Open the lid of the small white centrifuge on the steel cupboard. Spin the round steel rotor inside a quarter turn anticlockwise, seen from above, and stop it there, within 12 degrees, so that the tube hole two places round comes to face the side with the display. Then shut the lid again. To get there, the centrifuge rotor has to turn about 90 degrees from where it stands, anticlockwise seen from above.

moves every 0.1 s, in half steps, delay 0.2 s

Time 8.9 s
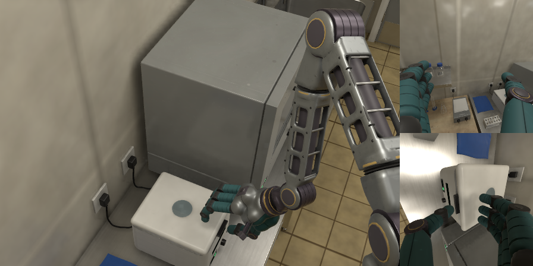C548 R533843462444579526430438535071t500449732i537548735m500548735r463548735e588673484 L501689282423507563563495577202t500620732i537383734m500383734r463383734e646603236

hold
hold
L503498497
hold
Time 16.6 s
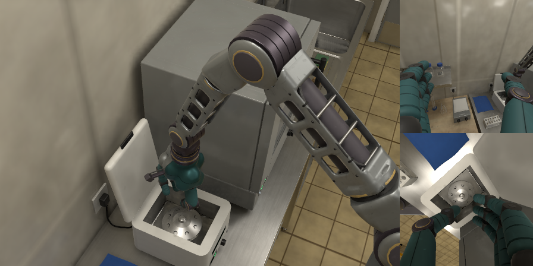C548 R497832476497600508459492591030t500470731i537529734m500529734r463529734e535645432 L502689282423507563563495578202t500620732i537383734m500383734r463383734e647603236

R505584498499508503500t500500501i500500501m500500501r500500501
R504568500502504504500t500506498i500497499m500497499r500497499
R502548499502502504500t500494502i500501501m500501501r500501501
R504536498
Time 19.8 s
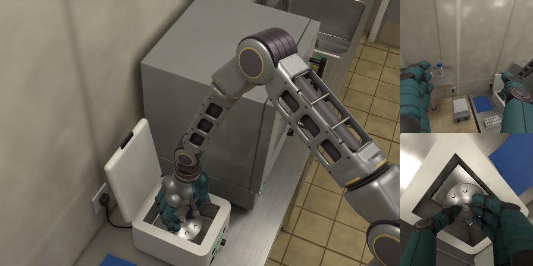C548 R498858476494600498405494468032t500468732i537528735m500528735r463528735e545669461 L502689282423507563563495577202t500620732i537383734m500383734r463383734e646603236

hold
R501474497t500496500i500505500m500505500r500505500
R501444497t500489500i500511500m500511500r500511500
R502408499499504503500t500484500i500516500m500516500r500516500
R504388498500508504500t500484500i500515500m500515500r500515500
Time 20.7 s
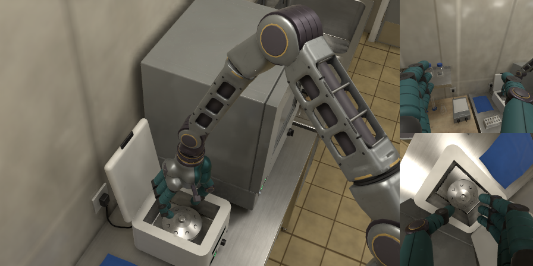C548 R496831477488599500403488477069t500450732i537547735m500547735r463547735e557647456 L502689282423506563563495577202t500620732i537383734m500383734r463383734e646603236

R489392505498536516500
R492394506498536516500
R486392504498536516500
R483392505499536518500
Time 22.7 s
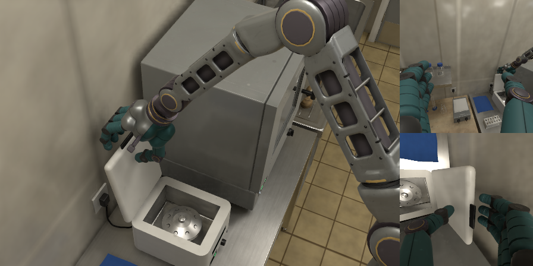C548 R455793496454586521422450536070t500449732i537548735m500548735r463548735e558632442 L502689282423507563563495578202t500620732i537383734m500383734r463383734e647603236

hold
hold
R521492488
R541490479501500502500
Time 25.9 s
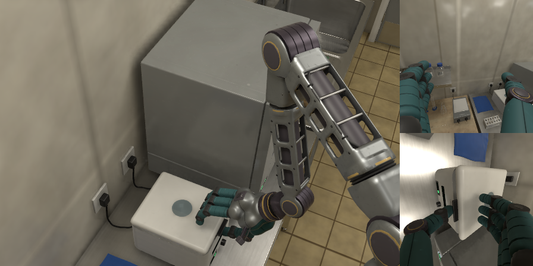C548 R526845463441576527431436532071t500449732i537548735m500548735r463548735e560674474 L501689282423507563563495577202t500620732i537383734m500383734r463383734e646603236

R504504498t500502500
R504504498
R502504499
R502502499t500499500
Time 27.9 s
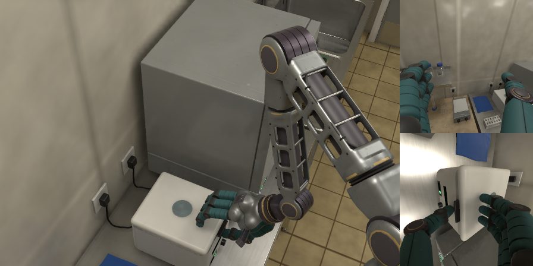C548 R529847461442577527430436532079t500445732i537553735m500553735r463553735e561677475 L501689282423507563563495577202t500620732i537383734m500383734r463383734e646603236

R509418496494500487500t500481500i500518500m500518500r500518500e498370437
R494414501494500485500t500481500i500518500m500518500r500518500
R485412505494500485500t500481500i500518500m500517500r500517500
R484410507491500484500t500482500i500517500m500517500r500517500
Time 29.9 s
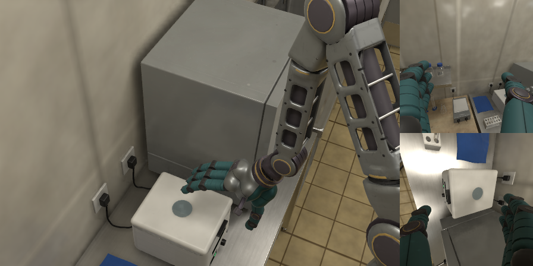C548 R529815462457588520420453537201t500380732i537617735m500617735r463617735e573627446 L501689282423507563563495577202t500620732i537383734m500383734r463383734e646603236

hold
hold
hold
hold
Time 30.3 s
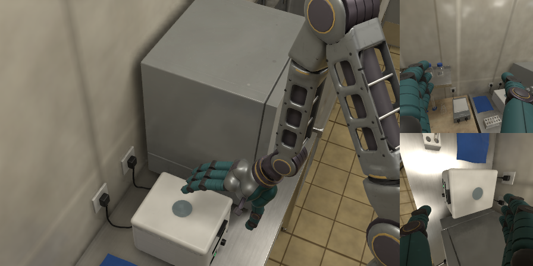C548 R529815462457588520420453537201t500380732i537617735m500617735r463617735e573627446 L502689282423507563563495577202t500620732i537383734m500383734r463383734e646603236

done
